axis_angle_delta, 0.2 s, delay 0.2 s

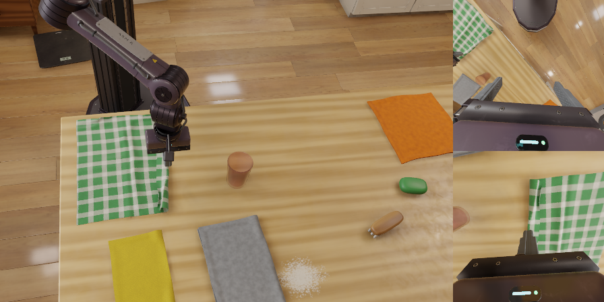R 523 -453 82, 0 0 -100, -71 -71 0, 0. L 511 -33 430, 0 0 -100, 0 100 0, 110. Camera 960 -1002 1101, -26 53 -80, 83 55 10

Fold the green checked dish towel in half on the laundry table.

right position: -0.2 -0.7 -1.7; rotation: 0.86 -0.52 0.04 0.7; gripper: 3.8
left position: 0.0 0.0 0.0; rotation: -0.86 -0.49 0.16 0.1
